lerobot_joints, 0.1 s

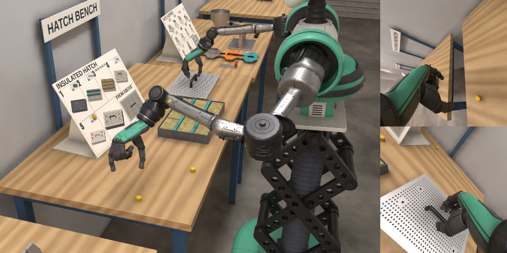R joints 52 67 -56 75 82 -50 -9, 544 -452 64, -10 -2 -99, 97 20 -10, 34, tips 15 22 124, 21 71 126, 4 72 126, -12 72 122, -28 74 109. L joints 34 66 -33 103 24 -87 50, 498 476 139, -13 35 -93, -85 -52 -7, 44, tips 15 -6 124, 15 -87 126, 6 -44 74, -10 -40 66, -21 -39 59. Torso joints 305. Base. Camera 61 1415 831, 22 -85 -48, -96 -26 1
{"right_j1.pos": 51.8, "right_j2.pos": 67.3, "right_j3.pos": -56.1, "right_j4.pos": 75.5, "right_j5.pos": 81.8, "right_j6.pos": -50.0, "right_j7.pos": -9.4, "right_grip.pos": 36, "right_thumb_x.pos": 14.8, "right_thumb_y.pos": 22.4, "right_thumb_z.pos": 124.1, "right_index_x.pos": 20.9, "right_index_y.pos": 71.3, "right_index_z.pos": 125.6, "right_middle_x.pos": 3.8, "right_middle_y.pos": 71.9, "right_middle_z.pos": 125.7, "right_ring_x.pos": -12.5, "right_ring_y.pos": 72.0, "right_ring_z.pos": 121.9, "right_little_x.pos": -27.8, "right_little_y.pos": 73.9, "right_little_z.pos": 109.5, "left_j1.pos": 34.0, "left_j2.pos": 65.5, "left_j3.pos": -32.6, "left_j4.pos": 103.1, "left_j5.pos": 24.5, "left_j6.pos": -86.8, "left_j7.pos": 49.7, "left_grip.pos": 46, "left_thumb_x.pos": 14.9, "left_thumb_y.pos": -6.1, "left_thumb_z.pos": 124.2, "left_index_x.pos": 15.3, "left_index_y.pos": -87.4, "left_index_z.pos": 125.7, "left_middle_x.pos": 6.1, "left_middle_y.pos": -43.5, "left_middle_z.pos": 73.8, "left_ring_x.pos": -9.8, "left_ring_y.pos": -40.3, "left_ring_z.pos": 65.8, "left_little_x.pos": -21.5, "left_little_y.pos": -38.7, "left_little_z.pos": 59.5, "t1.pos": 304.9, "forward.pos": 0.0, "left.pos": 0.0, "turn_left.pos": 0.0}

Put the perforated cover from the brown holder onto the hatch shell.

{"right_j1.pos": 50.1, "right_j2.pos": 66.3, "right_j3.pos": -56.4, "right_j4.pos": 74.1, "right_j5.pos": 81.7, "right_j6.pos": -47.7, "right_j7.pos": -10.1, "right_grip.pos": 36, "right_thumb_x.pos": 15.0, "right_thumb_y.pos": 22.7, "right_thumb_z.pos": 124.2, "right_index_x.pos": 21.6, "right_index_y.pos": 70.7, "right_index_z.pos": 125.3, "right_middle_x.pos": 3.9, "right_middle_y.pos": 72.4, "right_middle_z.pos": 125.9, "right_ring_x.pos": -12.5, "right_ring_y.pos": 71.5, "right_ring_z.pos": 121.9, "right_little_x.pos": -27.8, "right_little_y.pos": 73.8, "right_little_z.pos": 109.5, "left_j1.pos": 34.0, "left_j2.pos": 65.5, "left_j3.pos": -32.6, "left_j4.pos": 103.1, "left_j5.pos": 24.5, "left_j6.pos": -86.7, "left_j7.pos": 49.7, "left_grip.pos": 46, "left_thumb_x.pos": 14.9, "left_thumb_y.pos": -5.4, "left_thumb_z.pos": 124.2, "left_index_x.pos": 15.3, "left_index_y.pos": -87.6, "left_index_z.pos": 125.8, "left_middle_x.pos": 6.1, "left_middle_y.pos": -43.5, "left_middle_z.pos": 73.9, "left_ring_x.pos": -9.9, "left_ring_y.pos": -40.3, "left_ring_z.pos": 65.5, "left_little_x.pos": -21.4, "left_little_y.pos": -39.2, "left_little_z.pos": 59.4, "t1.pos": 304.9, "forward.pos": 0.0, "left.pos": 0.0, "turn_left.pos": 0.0}
